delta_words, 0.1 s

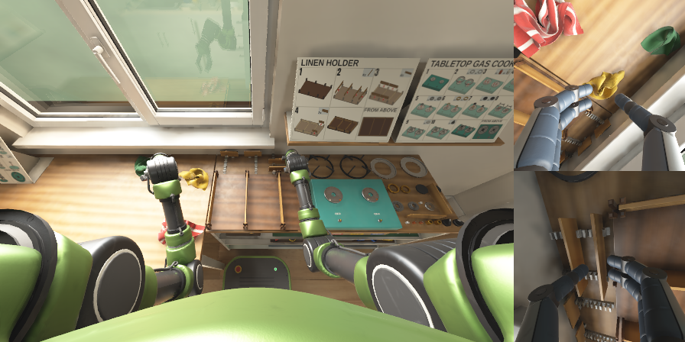R 172 804 537, 0 96 27, -1 27 -96, 27, tips 0 -24 146, 12 20 146, -12 20 147. L -363 636 372, -17 97 20, -61 -26 75, 32, tips 0 31 146, 12 -18 147, -12 -18 146. Base. Head 0 58. Camera 1678, 0 85 53, 100 0 0

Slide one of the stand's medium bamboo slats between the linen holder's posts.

R down 3 away 5 tipaway 0 close 1t500500500i500500500m500500500 L right 0 close 1t500501500i500499500m500500500 B500500500
